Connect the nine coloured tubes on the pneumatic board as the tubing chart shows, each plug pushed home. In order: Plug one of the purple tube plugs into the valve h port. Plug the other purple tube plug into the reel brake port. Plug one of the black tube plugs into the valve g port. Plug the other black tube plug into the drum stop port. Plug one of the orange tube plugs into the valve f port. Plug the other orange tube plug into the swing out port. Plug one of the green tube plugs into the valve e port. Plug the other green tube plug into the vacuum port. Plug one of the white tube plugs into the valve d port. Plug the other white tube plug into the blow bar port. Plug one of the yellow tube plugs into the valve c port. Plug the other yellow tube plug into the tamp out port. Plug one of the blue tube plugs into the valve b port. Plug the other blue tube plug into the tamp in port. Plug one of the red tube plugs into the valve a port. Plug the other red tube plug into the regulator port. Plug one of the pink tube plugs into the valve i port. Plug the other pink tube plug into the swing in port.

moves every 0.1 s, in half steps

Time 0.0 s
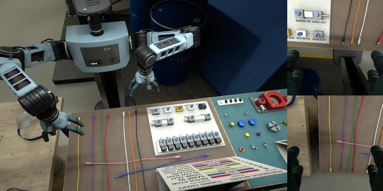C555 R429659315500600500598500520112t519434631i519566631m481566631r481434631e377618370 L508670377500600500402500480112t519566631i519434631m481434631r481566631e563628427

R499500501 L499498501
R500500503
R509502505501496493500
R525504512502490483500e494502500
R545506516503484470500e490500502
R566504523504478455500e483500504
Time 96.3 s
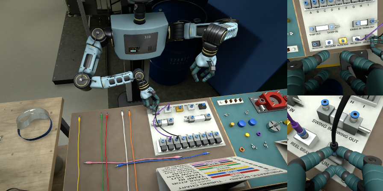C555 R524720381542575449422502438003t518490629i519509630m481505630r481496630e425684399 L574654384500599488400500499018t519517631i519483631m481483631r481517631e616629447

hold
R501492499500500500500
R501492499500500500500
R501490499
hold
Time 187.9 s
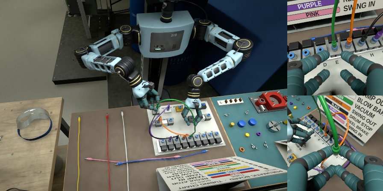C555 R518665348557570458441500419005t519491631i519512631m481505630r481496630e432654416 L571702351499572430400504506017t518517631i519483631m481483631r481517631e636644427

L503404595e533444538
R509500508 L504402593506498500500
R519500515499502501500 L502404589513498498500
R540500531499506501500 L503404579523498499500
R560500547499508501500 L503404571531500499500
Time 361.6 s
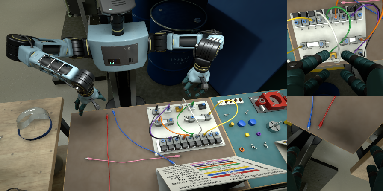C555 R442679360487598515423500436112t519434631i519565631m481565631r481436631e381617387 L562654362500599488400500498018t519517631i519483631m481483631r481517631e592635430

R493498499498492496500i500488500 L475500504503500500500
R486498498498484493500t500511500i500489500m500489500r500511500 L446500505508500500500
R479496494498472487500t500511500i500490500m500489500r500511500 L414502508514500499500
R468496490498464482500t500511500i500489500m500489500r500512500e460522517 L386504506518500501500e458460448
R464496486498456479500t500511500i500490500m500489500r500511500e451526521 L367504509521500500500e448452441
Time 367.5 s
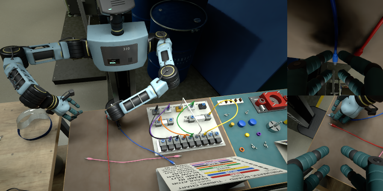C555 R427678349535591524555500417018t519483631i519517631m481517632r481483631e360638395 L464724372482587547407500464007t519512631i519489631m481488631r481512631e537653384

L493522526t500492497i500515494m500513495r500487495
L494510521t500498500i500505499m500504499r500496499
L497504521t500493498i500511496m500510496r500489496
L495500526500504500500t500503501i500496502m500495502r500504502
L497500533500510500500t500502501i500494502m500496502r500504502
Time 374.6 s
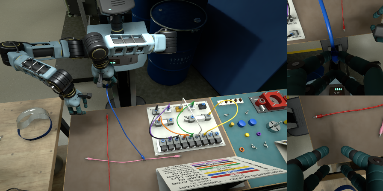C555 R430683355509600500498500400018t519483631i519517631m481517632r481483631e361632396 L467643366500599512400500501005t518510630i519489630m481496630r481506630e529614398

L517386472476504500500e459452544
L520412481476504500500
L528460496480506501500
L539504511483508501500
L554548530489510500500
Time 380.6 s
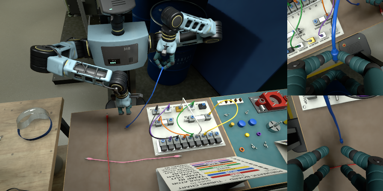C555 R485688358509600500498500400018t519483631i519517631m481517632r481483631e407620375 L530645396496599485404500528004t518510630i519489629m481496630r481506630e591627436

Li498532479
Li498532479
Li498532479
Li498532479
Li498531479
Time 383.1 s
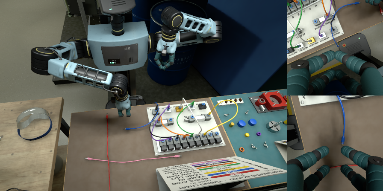C555 R485691357507600500503500400018t519483631i519517631m481517632r481483631e407621374 L530645396496599485404500528000t518506631i519493631m481494631r481506631e591627436

hold
Lr500495498
Lm500505498
hold
Lr500496498
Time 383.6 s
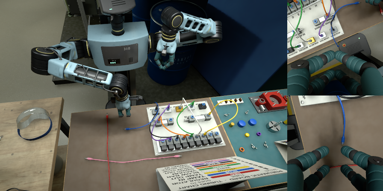C555 R485691357507600500503500400018t519483631i519517631m481517632r481483631e407621374 L530645396496599485404500528000t518506631i519493631m481493631r481506631e591627436

hold
Lm500505498
hold
hold
Li500504498m500504498
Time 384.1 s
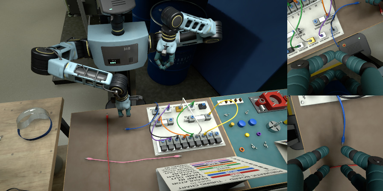C555 R485691357507600500503500400018t519483631i519517631m481517632r481483631e407621374 L530645396496599485404500528000t518506631i519493631m481494631r481506631e591627436

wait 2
Lt500499499i500503499
R493498502 L497502500r500497498
R479492500501496496500 L494510495493502502500t500503500i500498500m500498499r500502499
R455484496501490493500 L489522485486504506500t500509500i500492500m500490500r500510500
R422472491504480487500 L486540471475508510500t500511501i500489501m500487501r500513501
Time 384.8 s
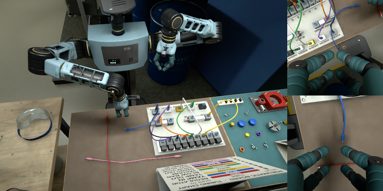C555 R481690356509600501506500400018t519483631i519517631m481517632r481483631e404622374 L530648394494598481404500529007t518512630i519489630m481488631r481511630e592628436

R392462488505474483500 L481556458467510513500
R371454484506468481500e363532540 L477568449460512514500m500495500r500506500
R358452484508466480500e363540551 L473576443456512519500i500498500r500501500
R353450482508464480500e375542559 L475576442454512518500
R368454484508466480500 L481560453464510516500m500501500
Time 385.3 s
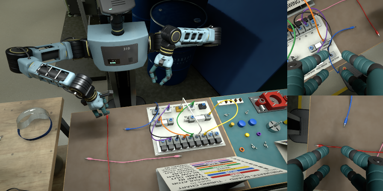C555 R455680353523597508528502404019t519483631i519517631m481517632r481483631e377628382 L525662382482588456407499537020t518518631i519482631m481481631r481519631e597638442

R409468490 L489536474r500499500
R452484496 L494514489489504506500t500499500
Li500501500
R496498502501498501500 Lm500501500r500499500
hold
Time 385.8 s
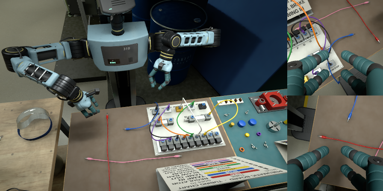C555 R447677351526596512535502406019t519483631i519517631m481517632r481483631e369632387 L524665379478584451408499539018t518517631i519483631m481482631r481518631e598642445

hold
hold
B497501500
L500500503 B488503500
B477507500
B466510500
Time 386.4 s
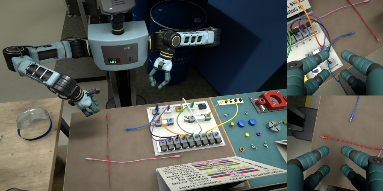C555 R447678355526596513535503406019t519483631i519517631m481517632r481483631e369632392 L524665383478584451408498539018t518517631i519483631m481483631r481517631e598642450

B457513500
B449515500
B442516500
B437518500
B434519500
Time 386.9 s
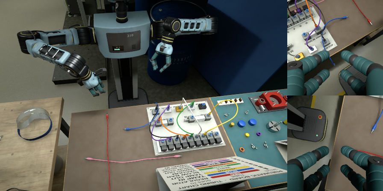C555 R451677384526596512535503406019t519483631i519517631m481517632r481483631e373632420 L528665412478584451408498539018t518517631i519483631m481483631r481517631e602642478

B433519499
B434519499
B437519500
B441517500
B447515500
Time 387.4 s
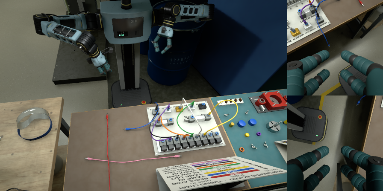C555 R455677419526596512535502406019t519483631i519517631m481517632r481483631e377632454 L532665447478584451408499539018t518517631i519483631m481483631r481517631e606642512

B456513500
B466510500
B476507500
B486504500
hold
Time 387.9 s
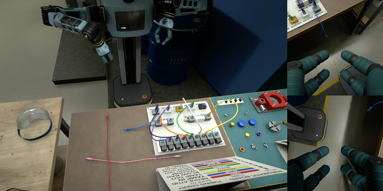C555 R457677437526596512535502406019t519483631i519517631m481517632r481483631e379632471 L534664464478584450408499539018t518517631i519483631m481483631r481517631e608642529

hold
hold
hold
L499498507499500499500
hold
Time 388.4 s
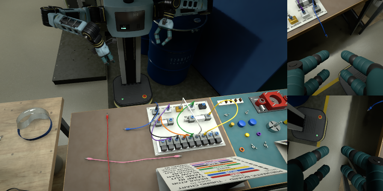C555 R457677436526596512535503406019t519483631i519517631m481517632r481483631e379632472 L534665464478584451408499539018t518517631i519483631m481483631r481517631e608642529

hold
hold
hold
R500504503 L500504503
R499514504e500516500 L499514504e500516500
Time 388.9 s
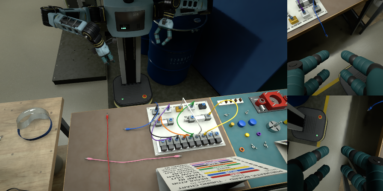C555 R457678436526596512535503406019t519483631i519517631m481517632r481483631e379632472 L534665464478584450408499539018t518517631i519483631m481483631r481517631e608642529

R499528504e500530500 L500528503e500530500
R499542501e501546499 L499542501e500544497
R500554500e501554499 L500554500e500554500
R500566500e500560497 L499566501e501562501
R500568503e499562499 L500568503e501562501
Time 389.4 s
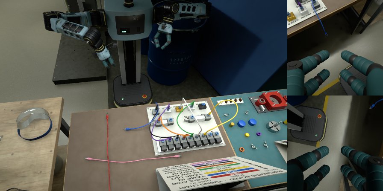C555 R457686436526596512535503406019t519483631i519517631m481517632r481483631e379640471 L534674464478584450408499539018t518517631i519483631m481483631r481517631e608650529

R500562503e499560499 L500562503e500560500
R500554503e500556500 L500554503e500556500
R499556501e500556500 L499556501e499556499
R499558501e500558500 L499558501e499558499
R499560501e500560500 L499558501e500560497
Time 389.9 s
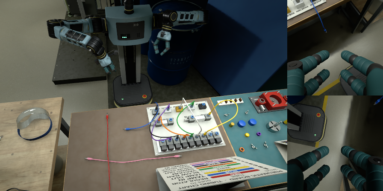C555 R457699436526596512535503406019t519483631i519517631m481517632r481483631e379652471 L534686464478584450408499539018t518517631i519483631m481483631r481517631e608662529

R500558503e501560499 L499558501e500560500
R500556503e501560499 L500556503e500560500
R500560503e501560499 L500560503e500560500
R499558501e501560499 L500558503e500560500
R499558501e500560500 L499560501e500560497
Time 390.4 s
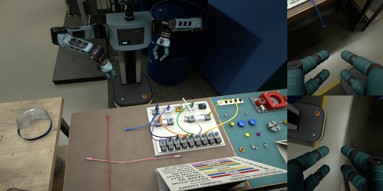C555 R457711436526596512535503406019t519483631i519517631m481517632r481483631e379664471 L534698464478584450408499539018t518517631i519483631m481483631r481517631e608674529

R499556501e500560500 L499556501e500558497
R500556503e501558499 L499556501e500558497
R500556503e501556499 L500556503e500556500
R500554503e501556499 L500554503e500556500
R499548501e503554500 L500548503e499554499
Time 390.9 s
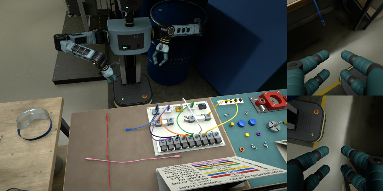C555 R457722436526596512535503406019t519483631i519517631m481517632r481483631e379676471 L534710464478584450408499539018t518517631i519483631m481483631r481517631e608686529

R499538501e503546500 L499536501e498546496
Re503530500 L499522501
hold
hold
hold
L500504500
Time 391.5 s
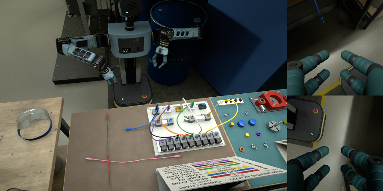C555 R457727436526596512535503406019t519483631i519517631m481517632r481483631e379682472 L534714464478584450408499539018t518517631i519483631m481483631r481517631e608692529

L500510489499502501500
L502522474496502502500
L503542449490504505500
L504560425486508506500
L504576406482510508500
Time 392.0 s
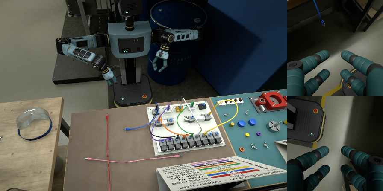C555 R457727436526596512535502406019t519483631i519517631m481517632r481483631e379682472 L534720457475582448409499541018t518517631i519483631m481483631r481517631e608694528

L505582396481510509500
L507586392479510508500
L505588391479510508500
L505586394479510508500
L506582399481510509500e490520455
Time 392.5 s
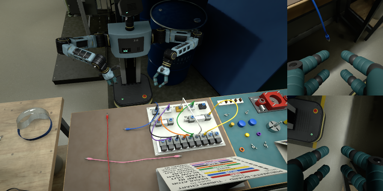C555 R457727436526596512535502406019t519483631i519517631m481517632r481483631e379682472 L535737435467573441412499548018t518517631i519483631m481483631r481517631e608700521

L505566418482508508500e491514465
L504548439486506506500
L501528466
L501512484
R500500503
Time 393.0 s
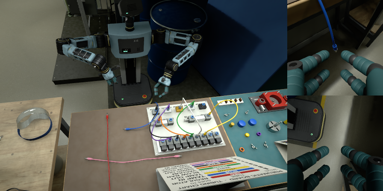C555 R457727436526596512535503406019t519483631i519517631m481517632r481483631e379683472 L536746422461567437414499552018t518517631i519483631m481483631r481517631e606702516

hold
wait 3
L501500501
hold
hold
hold
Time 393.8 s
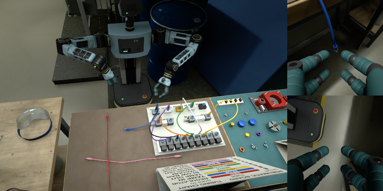C555 R457727436526596512535503406019t519483631i519517631m481517632r481483631e379683472 L536746422461567436414500551018t518517631i519483631m481483631r481517631e606702516

L496498502503496500500
L493498502504488501500
L486498503510476501500
L482500505513466501500
L476498505516458504500
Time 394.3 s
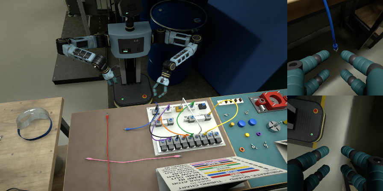C555 R457727436526596512535503406019t519483631i519517631m481517632r481483631e379683472 L534747423469570436408496540018t518517631i519483631m481483631r481517631e605701513

L473498505517454502500
L472498504519450503500
L469498504519450503500
L470496503519450503500
L470498503519452503500
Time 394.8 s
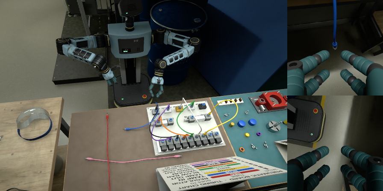C555 R457727436526596512535503406019t519483631i519517631m481517632r481483631e379683472 L529747423489578439401491506018t518517631i519483631m481483631r481517631e599698501

L474506498517456502500
L478514491514464502500
L485528481510474501500
L492538476506484500500
L496538478
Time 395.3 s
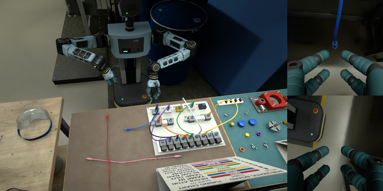C555 R457727436526596512535503406019t519483631i519517631m481517632r481483631e379683472 L526751420500583444402490484018t518517631i519483631m481483631r481517631e591698490

L498530482
L500516489
L501508496
hold
hold
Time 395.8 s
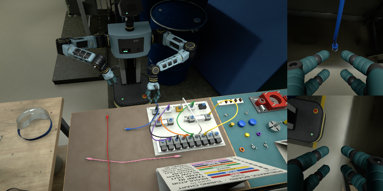C555 R457727436526596512535503406019t519483631i519517631m481517632r481483631e379683472 L526755418501583444402490484018t518517631i519483631m481483631r481517631e590699489

hold
L500508494
L501516487
L500528479
L502536474
L502534477
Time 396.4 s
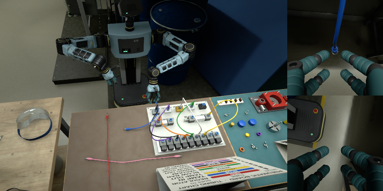C555 R457727436526596512535503406019t519483631i519517631m481517632r481483631e379683472 L526758415501583444402490484018t518517631i519483631m481483631r481517631e588701487

L501528482
hold
hold
hold
L501500501t500494500i500505500m500505500r500495500
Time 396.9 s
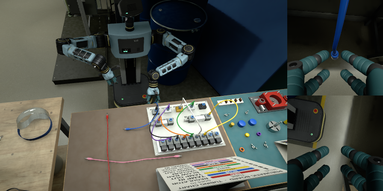C555 R457727436526596512535503406019t519483631i519517631m481517632r481483631e379683472 L526762412501583444402490484018t518517631i519483631m481483631r481517631e587703486

hold
Lt500494500i500505500m500505500r500495500
Lm500505500r500495500
Lt500500499i500500499m500505500r500495500
Lt500500499m500505500r500495500
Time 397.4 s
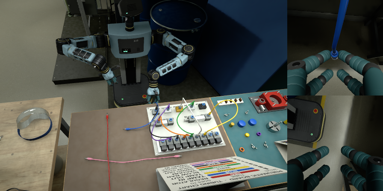C555 R457727436526596512535503406019t519483631i519517631m481517632r481483631e379683472 L526762412501583444402490484010t518512632i519486632m481490631r481510631e587703486

Li500501499m500505500r500495500
Lm500501500r500499500
Lt500490496i500515494m500513493r500487493
Lt500481491i500528486m500525484r500475484
Lt500476486i500535477m500532476r500468476
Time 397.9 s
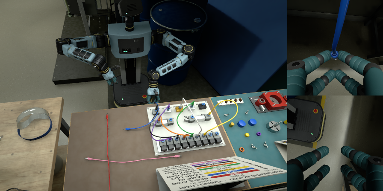C555 R457727436526596512535503406019t519483631i519517631m481517632r481483631e379683472 L526762412501583444402490484006t518510630i519488631m481495630r481505630e587703486

hold
Lt500478487
hold
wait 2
L499494507
L498488517
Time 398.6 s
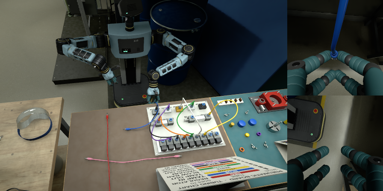C555 R457727436526596512535503406019t519483631i519517631m481517632r481483631e379683472 L526762412501583444402490484005t518509630i519488630m481495630r481505630e587703486

L497476530
L495468541501500501500e509478511
L492458547506502500500e509472511
L493450546511502500500
L495440538521506498500
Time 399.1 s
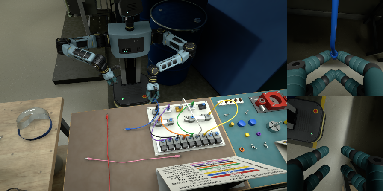C555 R457727436526596512535503406019t519483631i519517631m481517632r481483631e379682472 L525756420500584446402490484005t518509630i519488631m481495630r481505630e590699488

L497432530531508496500
L497424521539510495500
L497418519545512495500
L496416516549514496500
L495414512549516496500
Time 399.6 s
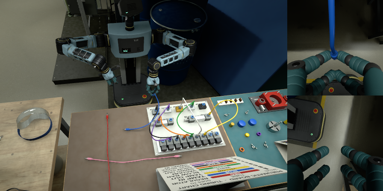C555 R457727436526596512535503406019t519483631i519517631m481517632r481483631e379682472 L524742425500595469401496489005t518509630i519488631m481495630r481505630e586692487

L496412504542516495500
L497412497532516497500
L498410487518516498500
L499410480508518500500
L502410472500518500500
